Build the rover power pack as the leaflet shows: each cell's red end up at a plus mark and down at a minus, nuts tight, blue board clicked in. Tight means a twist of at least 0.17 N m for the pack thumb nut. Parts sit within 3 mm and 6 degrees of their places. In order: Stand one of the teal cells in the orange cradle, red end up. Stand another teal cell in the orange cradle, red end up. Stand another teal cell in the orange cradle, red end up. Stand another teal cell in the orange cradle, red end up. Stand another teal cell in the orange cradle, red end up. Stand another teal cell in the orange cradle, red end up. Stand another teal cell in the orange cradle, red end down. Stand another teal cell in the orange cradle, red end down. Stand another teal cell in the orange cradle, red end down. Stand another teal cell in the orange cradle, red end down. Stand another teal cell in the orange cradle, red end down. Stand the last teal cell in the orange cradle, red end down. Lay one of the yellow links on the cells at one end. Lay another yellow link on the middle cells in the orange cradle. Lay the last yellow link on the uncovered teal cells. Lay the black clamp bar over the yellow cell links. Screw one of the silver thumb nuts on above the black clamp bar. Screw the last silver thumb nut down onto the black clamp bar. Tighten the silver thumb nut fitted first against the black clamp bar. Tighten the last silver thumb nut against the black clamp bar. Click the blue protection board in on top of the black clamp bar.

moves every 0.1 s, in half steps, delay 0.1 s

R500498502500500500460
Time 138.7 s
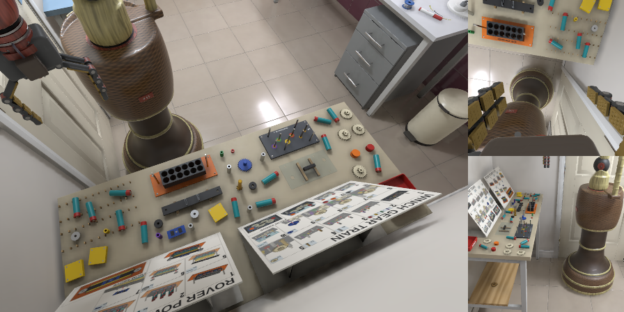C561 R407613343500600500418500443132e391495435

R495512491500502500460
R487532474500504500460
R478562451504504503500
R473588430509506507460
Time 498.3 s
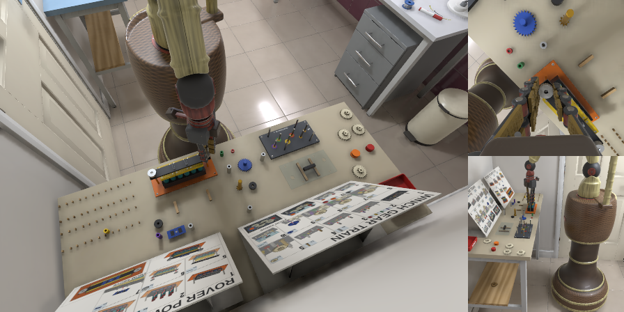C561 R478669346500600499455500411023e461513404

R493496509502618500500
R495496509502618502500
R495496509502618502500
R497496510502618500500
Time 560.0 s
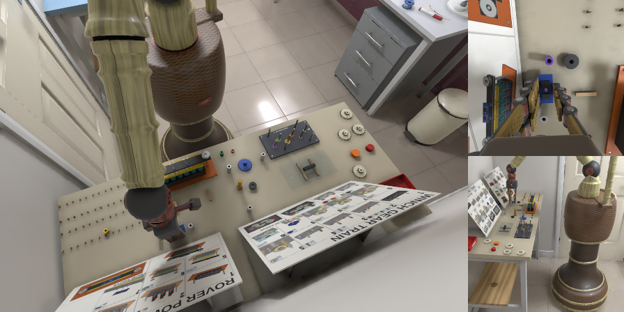C561 R457684290500600499462501592023e453541368

R500390518
R499416538
R499452570
R497476600
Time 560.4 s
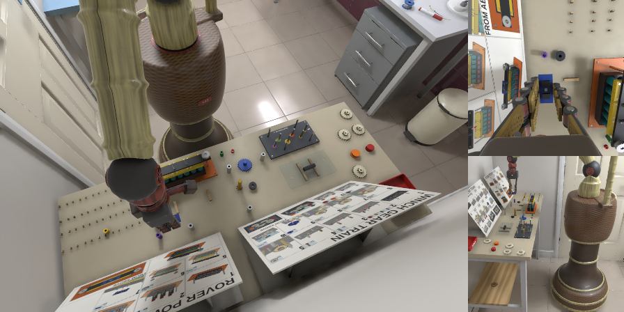C561 R457662295500600499462501592023e452525381

R496494626
R496498639
R496500637
R496502623
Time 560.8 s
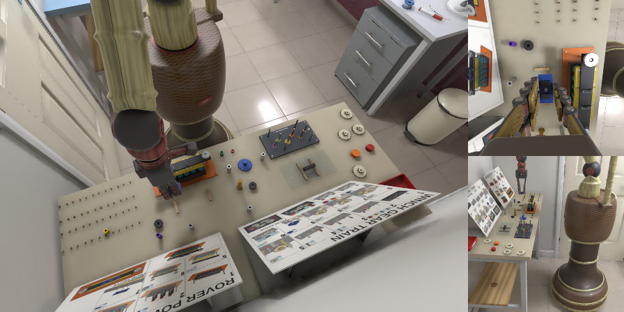C561 R456661321500600498462501592023e451514397

R497514586
R499524552
R501518522
hold
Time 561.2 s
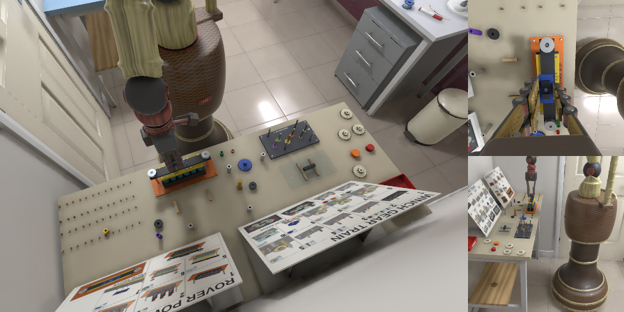C561 R455665337499600500462500592023e451512402

hold
hold
hold
R504500503
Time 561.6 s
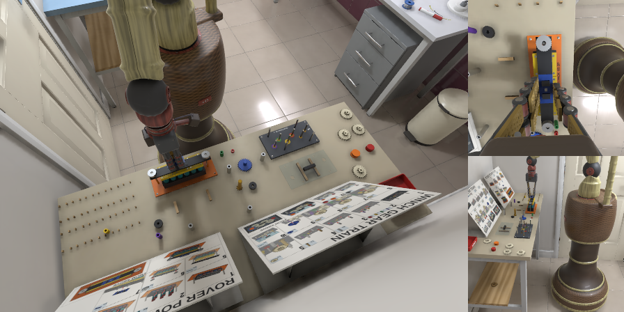C561 R455665337500600500462500592023e451512402

R507502505
R511502506
R511500506
R509502505
